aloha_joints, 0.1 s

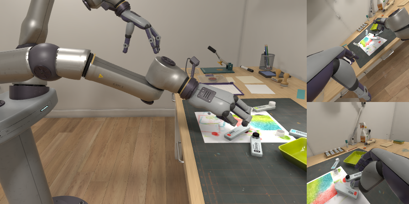R joints -11 81 42 -101 28 144, 880 -59 851, 58 37 -73, 66 -73 16, 40, tips 16 23 137, 25 80 138, 6 79 138, -11 31 88. L joints -16 17 115 -63 29 62, 544 189 1002, 0 0 -100, -100 0 0, 106, tips 17 12 136, 28 -115 137, 5 -116 138, -18 -116 134. Camera 752 -622 1130, -18 90 -39, 98 18 -3
[-0.280, 0.302, 2.010, -1.107, 0.500, 1.078, 1.00, 0.017, 0.012, 0.136, 0.028, -0.115, 0.137, 0.005, -0.116, 0.138, -0.018, -0.116, 0.134, -0.194, 1.419, 0.731, -1.762, 0.490, 2.514, 0.38, 0.016, 0.023, 0.137, 0.025, 0.080, 0.138, 0.006, 0.079, 0.138, -0.011, 0.031, 0.088]

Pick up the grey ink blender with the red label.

[-0.280, 0.302, 2.010, -1.107, 0.500, 1.078, 1.00, 0.017, 0.012, 0.136, 0.028, -0.115, 0.137, 0.005, -0.116, 0.138, -0.018, -0.116, 0.134, -0.200, 1.421, 0.760, -1.812, 0.501, 2.575, 0.38, 0.017, 0.024, 0.137, 0.025, 0.080, 0.138, 0.005, 0.079, 0.137, -0.011, 0.031, 0.088]
